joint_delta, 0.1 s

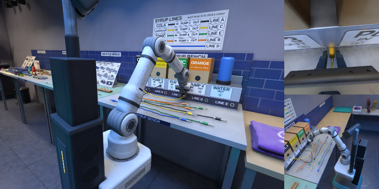R joints 1 25 94 10 31 -17, 717 10 52, 50 8 -86, 16 -99 0, 23. Torso joints 331. Base. Camera -331 -458 348, 72 64 -27, 67 -74 4

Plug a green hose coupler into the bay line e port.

R500493492491514513500 B500500500
